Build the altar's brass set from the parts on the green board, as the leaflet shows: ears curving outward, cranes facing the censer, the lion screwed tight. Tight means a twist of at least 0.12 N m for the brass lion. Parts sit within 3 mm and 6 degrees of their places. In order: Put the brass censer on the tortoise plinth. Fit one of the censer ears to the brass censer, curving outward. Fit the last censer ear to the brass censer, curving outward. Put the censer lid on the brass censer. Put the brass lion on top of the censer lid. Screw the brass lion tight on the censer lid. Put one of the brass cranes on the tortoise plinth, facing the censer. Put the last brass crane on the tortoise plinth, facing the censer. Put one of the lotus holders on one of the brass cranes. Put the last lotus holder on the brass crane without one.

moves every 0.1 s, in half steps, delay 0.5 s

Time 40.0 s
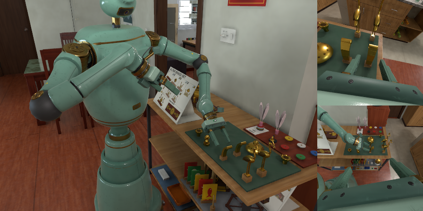C524 R506572460567570526552480417110e413563410 L573652487530558424408499462056e557575586

L504510493
hold
hold
L498500500500500500460
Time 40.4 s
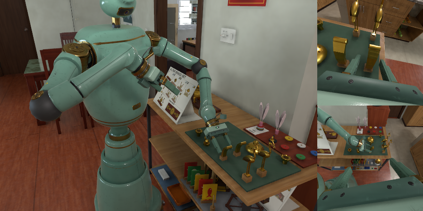C524 R506572460567570526552480417110e413563410 L575659481531558425407500462056e554581578

L498500500500500500460
L498500500500500500462
hold
hold
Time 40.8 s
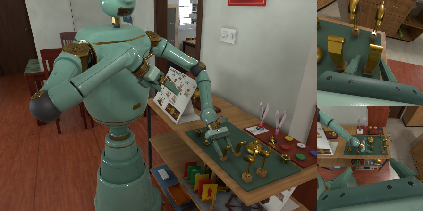C524 R506572460567570526552481417110e413563410 L576661479531558425408500462056e553582576

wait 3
L500494502
L500486502
L500474502
L500464500
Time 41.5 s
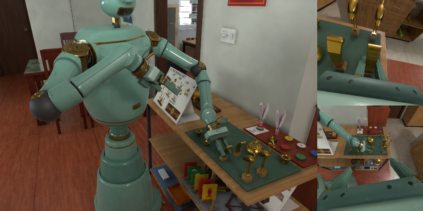C524 R506572460567570526552481417110e413563410 L576661479531558425408500462024e553582576

L500454500
L500450500
L500458500
L500470500
L500484498
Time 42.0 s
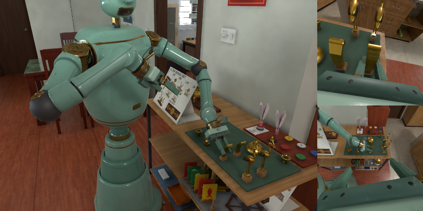C524 R506572460567570526552481417110e413563410 L576658479531558425408500462024e555580577

hold
hold
hold
L503492513500494500500e504490507
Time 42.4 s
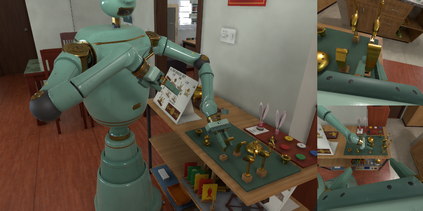C524 R506572460567570526552481417110e413563410 L576649480531558425408500462024e558572578

L509484531500488500500e505484520
L520474552500478500500e507480539
L526466570500470500500e506478553
L532460590500460500500e502478566
